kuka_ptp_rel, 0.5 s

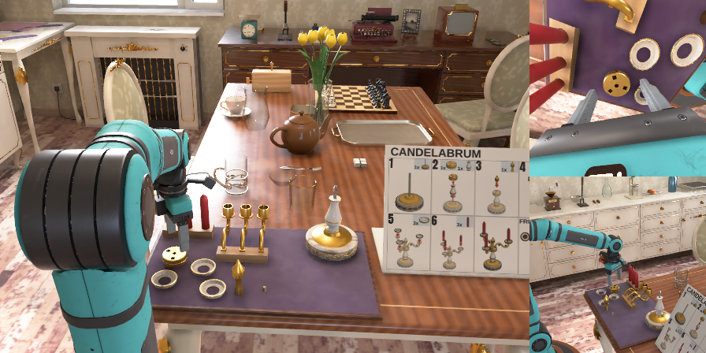R joints 18 -9 121 0 67 -116, 517 -147 81, 0 0 -100, -99 -15 0, 76. Camera -440 -2 730, 83 -31 -46, -35 -94 0

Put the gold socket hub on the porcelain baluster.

PTP_REL {A1 -0.57, A2 0.15, A3 0.48, A4 -0.16, A5 -0.85, A6 0.02}
